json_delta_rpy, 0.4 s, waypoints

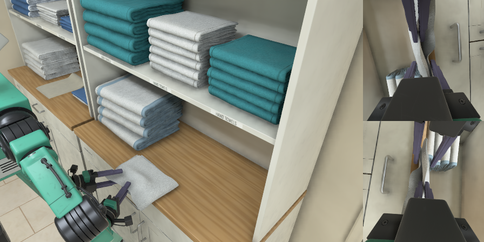R 343 -180 19, 87 48 -8, 9 0 100, 5. L 349 -109 17, 94 -23 -23, -22 6 -97, 39. Camera -37 -865 810, 58 60 -55, 72 -69 0

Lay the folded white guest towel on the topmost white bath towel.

{"right": {"position": {"x": 0.0, "y": -0.1, "z": 4.0}, "rotation": {"roll": 11.4, "pitch": -0.2, "yaw": -0.3}, "grip": 0.00}, "left": {"position": {"x": 0.0, "y": -0.1, "z": 0.0}, "rotation": {"roll": -0.9, "pitch": -2.8, "yaw": 0.0}, "grip": 0.60}}
